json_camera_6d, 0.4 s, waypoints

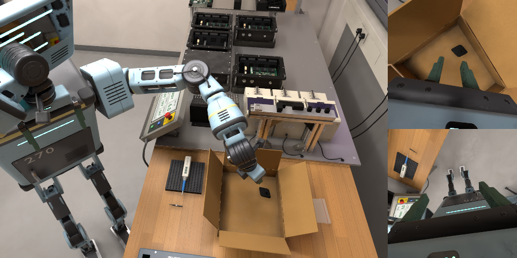R -341 13 724, 0 69 73, -79 45 -43, 110. L 224 175 1043, 37 49 79, 56 56 -61, 37. Camera 1851, 0 -69 -73
{"right": {"position": [-0.341, 0.013, 0.724], "rotation": [0.617, 0.575, -0.538, -0.787, 0.447, -0.425], "gripper": 0.110}, "left": {"position": [0.224, 0.175, 1.043], "rotation": [0.740, -0.669, 0.069, 0.561, 0.558, -0.612], "gripper": 0.037}}

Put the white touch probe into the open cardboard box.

{"right": {"position": [-0.341, 0.013, 0.725], "rotation": [0.617, 0.575, -0.538, -0.787, 0.446, -0.425], "gripper": 0.110}, "left": {"position": [0.140, 0.131, 1.010], "rotation": [0.635, -0.702, 0.322, 0.737, 0.426, -0.525], "gripper": 0.043}}
